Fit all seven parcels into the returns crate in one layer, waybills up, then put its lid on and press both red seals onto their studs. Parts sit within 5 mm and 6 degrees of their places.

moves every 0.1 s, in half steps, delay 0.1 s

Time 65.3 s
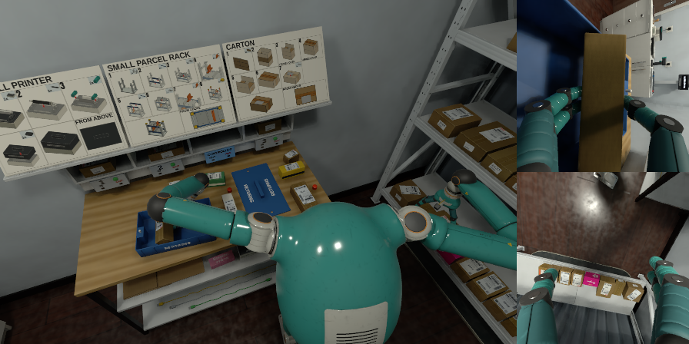C547 R676749410500600500442500582126t500425646i512574647m488574647e686694336 L390749411433553447444418488050t500534645i512467647m488467646e413678381

L500510500
L500512500
L500512500
L500510500
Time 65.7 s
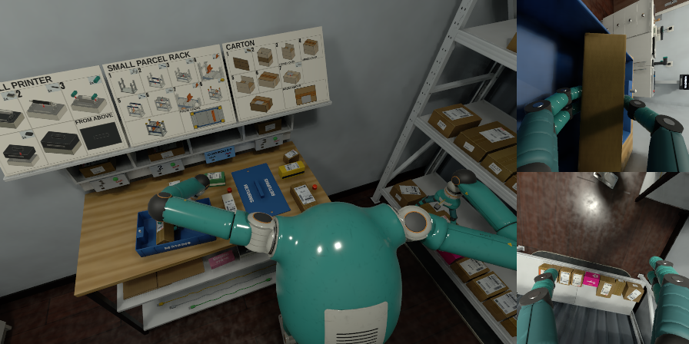C547 R676749410500600500442500582126t500425646i512574647m488574647e686694336 L390752411434553447444418488050t500534645i512467647m488467646e413679382

L500510500
L500510500
L500510500
L500508500
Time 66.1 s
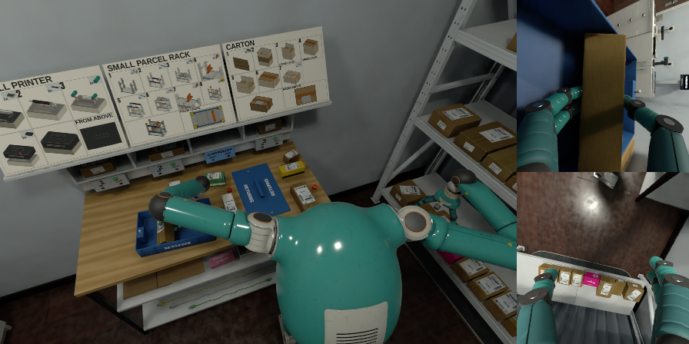C547 R676749410500600500442500582126t500425646i512574647m488574647e686694336 L390754411434553447444418488050t500534645i512467647m488467646e413680383

L500504500
L500500500
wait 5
L498496500t500480495i500516497m500517496
L494490499t500494499i500505499m500505499
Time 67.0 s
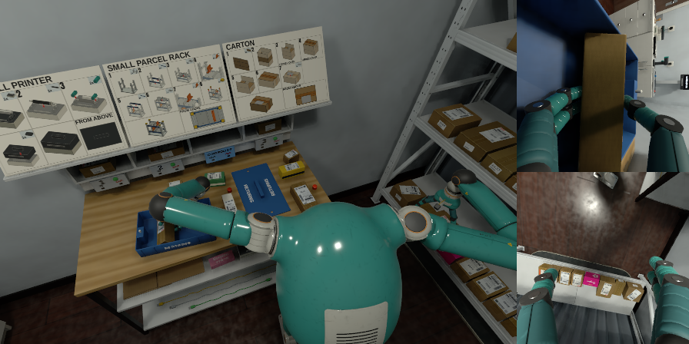C547 R676749410500600500442500582126t500425646i512574647m488574647e686694336 L390754411433553447444418488050t500534645i512467647m488467646e413680383

L494488499t500501500i500499500m500499500
L496492499t500502500i500498500m500498500
L502498500t500503500i500497500m500497500
L506500501t500504500i500496500m500496500
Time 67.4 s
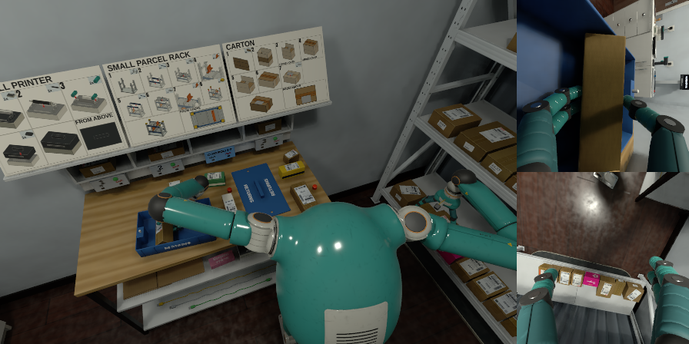C547 R676749410500600500442500582126t500425646i512574647m488574647e686694336 L389753411434553448444418488056t500537645i512464647m488464647e413679382

L508500501t500507500i500494500m500494500
L508500501t500505500m500495500
L508500501m500497500
L509500504
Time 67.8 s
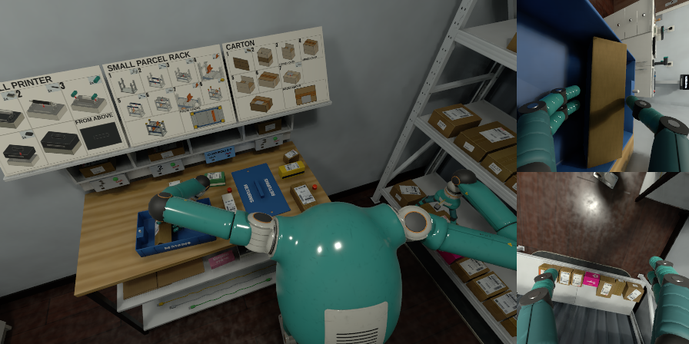C547 R676749410500600500442500582126t500425646i512574647m488574647e686694336 L391753411433553448444418488067t500542645i512459647m488459647e413679382

L509500504
L508502501
L508502499
L508500499
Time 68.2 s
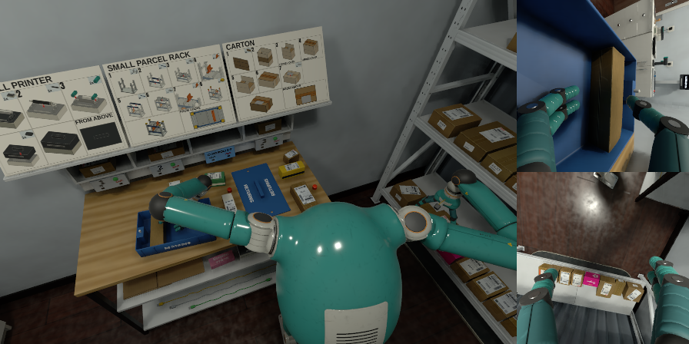C547 R676749410500600500442500582126t500425646i512574647m488574647e686694336 L392753412433553448444418488067t500543645i512458647m488458647e413680383

L508500501
L508500501
L510500502
L510500502
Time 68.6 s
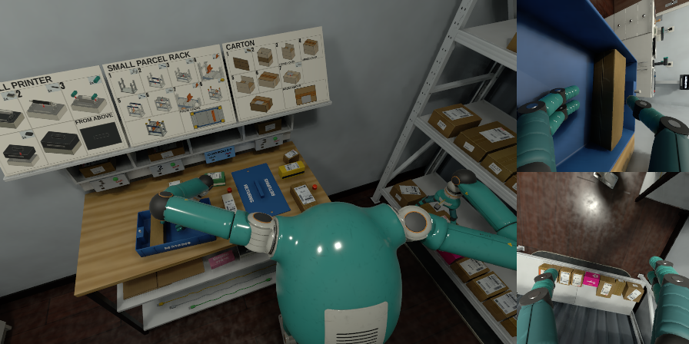C547 R676749410500600500442500582126t500425646i512574647m488574647e686694336 L394753412433553448444418488067t500543645i512458647m488458647e413680384

L507500503
L507500503
L507500503
L508500501
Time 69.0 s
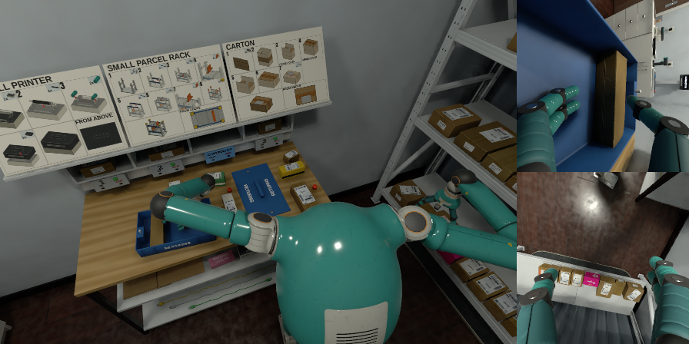C547 R676749410500600500442500582126t500425646i512574647m488574647e686694336 L396753412433553448444418488067t500543645i512458647m488458647e413681384

L508500501
L508500501
L508500501
L508500501
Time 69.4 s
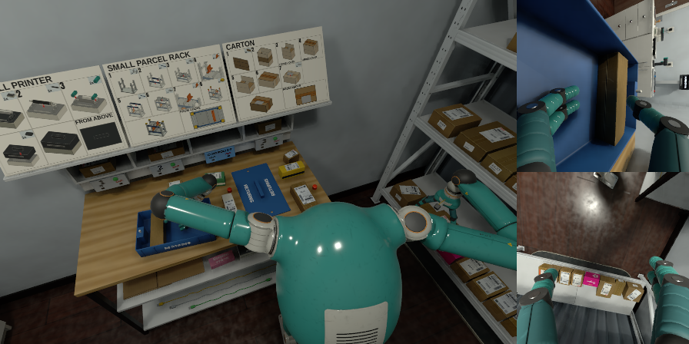C547 R676749410500600500442500582126t500425646i512574647m488574647e686694336 L398753413433553448444418488067t500543645i512458647m488458647e413681385

L506500501
hold
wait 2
L496498499503500496500
L494496499503500493500
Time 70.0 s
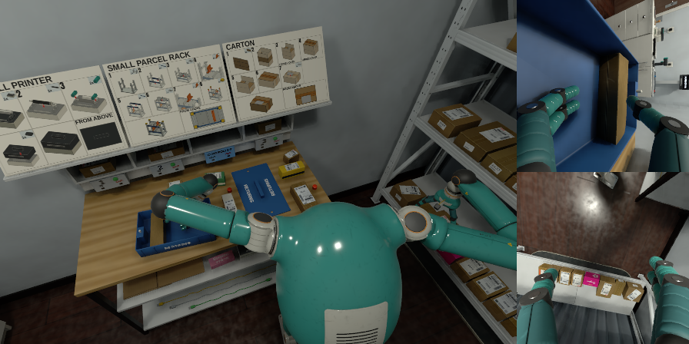C547 R676749410500600500442500582126t500425646i512574647m488574647e686694336 L399753413433553448444418488067t500543645i512458647m488458647e414681386

L491494496505502487500
L486492497505502483500
L482490497508502479500
L480490496509502475500
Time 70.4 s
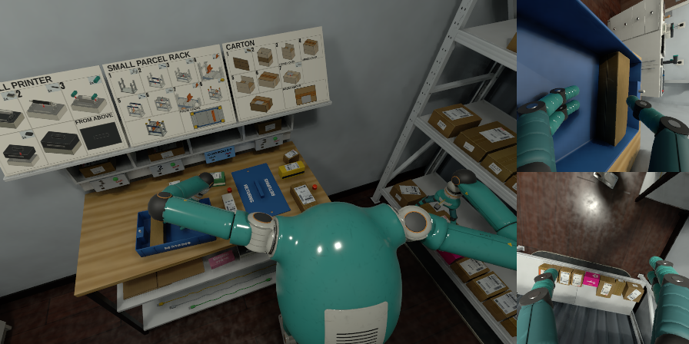C547 R676749410500600500442500582126t500425646i512574647m488574647e686694336 L397752412438560450437424486067t500543645i512458647m488458647e413678381

L479490494509502473500
L479488494511502472500
L479488494511500474500
L477490494509502473500
